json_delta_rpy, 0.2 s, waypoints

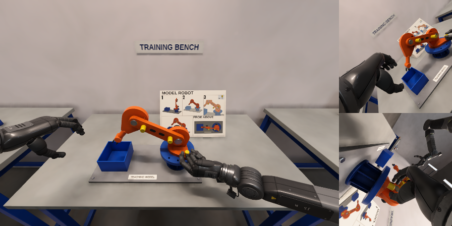R 461 -78 945, 91 42 -4, -42 91 -2, 31, tips 15 24 124, 23 69 125, 6 70 125, -10 40 66, -22 39 60. L 390 304 1086, 39 -18 -91, -82 39 -42, 60, tips 15 -9 124, 21 -84 125, 5 -84 125, -12 -85 121, -27 -87 109. Base. Head 0 29. Camera 118 1 1368, 84 0 -54, 0 -100 0

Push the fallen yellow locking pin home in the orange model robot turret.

{"right": {"position": {"x": -0.1, "y": -0.5, "z": 10.5}, "thumb": {"thumb_x": 0.1, "thumb_y": -0.2, "thumb_z": 0.0}, "index": {"index_x": 0.0, "index_y": -0.5, "index_z": 0.0}, "middle": {"middle_x": 0.0, "middle_y": -0.5, "middle_z": 0.0}, "ring": {"ring_x": -0.1, "ring_y": 0.1, "ring_z": -0.3}, "little": {"little_x": 0.2, "little_y": 0.0, "little_z": 0.1}}, "left": {"position": {"x": -0.1, "y": -0.1, "z": 0.0}, "rotation": {"roll": 0.0, "pitch": -0.1, "yaw": 0.0}, "thumb": {"thumb_x": 0.1, "thumb_y": -0.1, "thumb_z": 0.0}, "index": {"index_x": 0.0, "index_y": -0.2, "index_z": 0.0}, "middle": {"middle_x": 0.0, "middle_y": 0.2, "middle_z": 0.0}, "ring": {"ring_x": 0.0, "ring_y": -0.2, "ring_z": 0.0}, "little": {"little_x": 0.3, "little_y": 0.7, "little_z": 0.0}}}
